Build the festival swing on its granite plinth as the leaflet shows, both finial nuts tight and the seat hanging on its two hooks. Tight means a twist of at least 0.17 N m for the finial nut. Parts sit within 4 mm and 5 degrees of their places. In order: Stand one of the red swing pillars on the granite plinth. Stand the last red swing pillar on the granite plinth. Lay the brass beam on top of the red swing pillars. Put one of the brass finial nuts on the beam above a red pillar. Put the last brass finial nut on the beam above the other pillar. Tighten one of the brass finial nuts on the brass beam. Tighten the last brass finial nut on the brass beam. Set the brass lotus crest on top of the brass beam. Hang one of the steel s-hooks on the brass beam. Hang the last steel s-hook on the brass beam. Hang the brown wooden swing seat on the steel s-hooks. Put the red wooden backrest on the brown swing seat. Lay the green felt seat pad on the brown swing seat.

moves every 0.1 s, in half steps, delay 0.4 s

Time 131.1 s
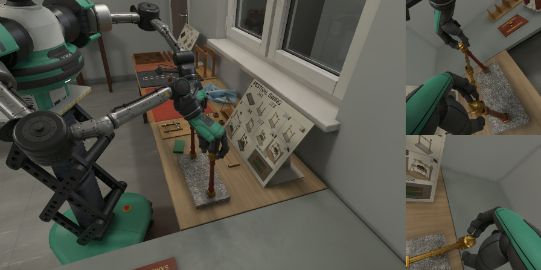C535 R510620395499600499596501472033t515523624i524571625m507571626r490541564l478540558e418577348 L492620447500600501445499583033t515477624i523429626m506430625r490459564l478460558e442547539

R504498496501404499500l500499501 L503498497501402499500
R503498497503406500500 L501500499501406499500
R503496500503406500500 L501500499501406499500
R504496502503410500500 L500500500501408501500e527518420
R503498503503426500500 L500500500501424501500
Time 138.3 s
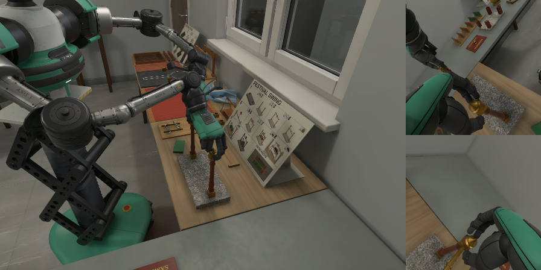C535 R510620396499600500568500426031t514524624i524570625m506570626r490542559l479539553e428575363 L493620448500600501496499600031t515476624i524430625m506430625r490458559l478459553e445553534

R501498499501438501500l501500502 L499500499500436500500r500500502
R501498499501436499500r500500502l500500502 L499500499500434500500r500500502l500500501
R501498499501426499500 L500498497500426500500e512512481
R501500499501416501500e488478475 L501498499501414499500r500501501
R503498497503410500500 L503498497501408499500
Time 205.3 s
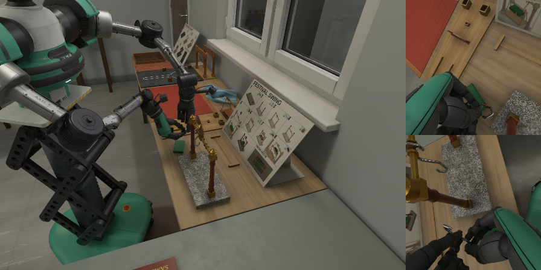C535 R481649466570551550501569428001t515538625i523554626m506553626r490540560l479539554e420594385 L487646466492587452499452412000t515461625i516445626m507456568r490459561l478459555e444564531

Lt500502500i499497500
Lt500505500i499495500m500500501r500500501l500500501
Lt500507499i499493499m500500502r500500502l500501502
Li499495499m500501503l501501503
Lt500503500m500501503r500500502l501501503
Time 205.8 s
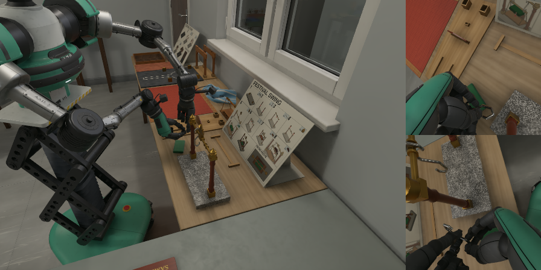C535 R481649466570551550501569428001t515538625i523554626m506553626r490541558l478540553e420594385 L487646466492587452499452412000t515463625i516443626m507456568r490459561l478459555e444564531

Li500499500m500500502r500500502
Lm500500502r500500502
Lr500500502l500500501
Lm500499502
hold
hold
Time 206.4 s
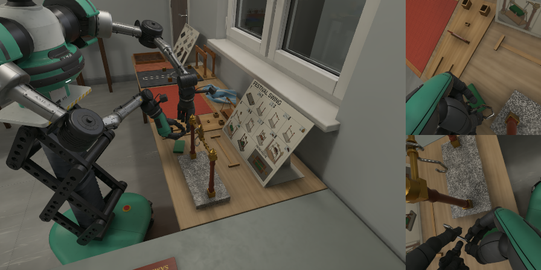C535 R481649466570551550501569428001t515538625i523554626m506553626r490542558l478540553e420594385 L487646466492587452499452412008t515470625i515437625m507457572r490460564l479461559e444564531

L500496500
L501480510
R497498497499500499500 L503464521
R479494489496502493500 L506454530501502499500
R460490477489502485500 L510452534503506497500
R448486455484502474500 L519468542506512495500
R450482434480502461500 L533486551510522491500
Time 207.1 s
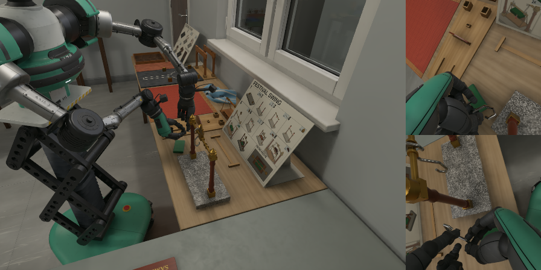C535 R481649466570551550501569428001t515538625i523554626m506553626r490542558l478540553e420594385 L488642468492587452499452412008t515470625i515437625m507456574r490460566l478461560e443562533

R464486414481500452500 L549498569516532485500
R481488403482498448500 L563502583521540481500e492484515
R502492398484498447500 L565504592524544478500e489480521
R517494400482496448500 L568504595525546477500
R530498399481496452500 L568506598527546476500
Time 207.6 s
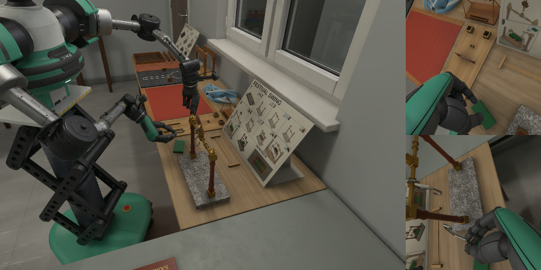C535 R470645452583537543517556419001t515538625i523554626m506553626r490542558l478540553e417595374 L495636482491591460481459411008t515470625i515437625m507456574r490460566l478461560e440558539

R542500401482496457500 L569504599527546476500
R552504406479496462500 L569504599525548477500
R558504412473498468500 L569504599525548477500e481496520
R560506420470498476500 L568506601525546474500e482496519
R561506430470496485500 L565506598524546476500
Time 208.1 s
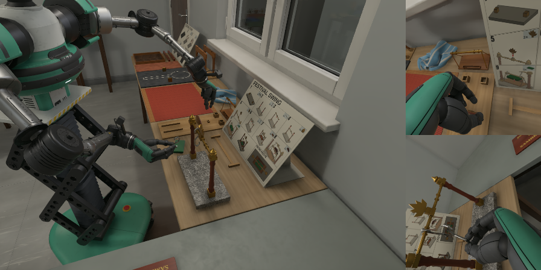C535 R475642425590504543540529413000t515538625i523554626m506553626r490542558l478540553e415591359 L514637508499599485439487422008t515470625i515437625m507456574r490460566l478461560e436555545

R556508454475496493500 L558506590522542477500
R549504477482498498500 L553504579519538480500
R541504498489500500500 L540512558513528485500
R534502507 L530518538507518490500
R520500506 L518528519503508494500
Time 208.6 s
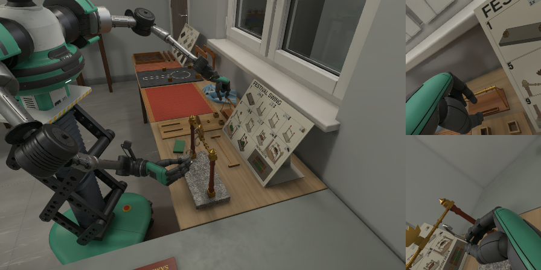C535 R491644406588498547547497412000t515538625i523554626m506553626r490542558l478540553e416587355 L532639535516599504413516454008t515470625i515437625m507456574r490460566l478461560e432555549

L512532508
R500498500 L504522502
L501506499501500499500
hold
hold
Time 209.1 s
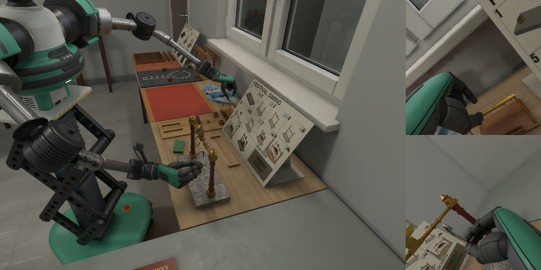C535 R498644406588500547547493412000t515538625i523554626m506553626r490542558l478540553e418587359 L540645544524597508408525469008t515470625i515437625m507456574r490460566l478461560e434560546

hold
hold
R513500505
R525500512499500499500
R532500514
R533498513
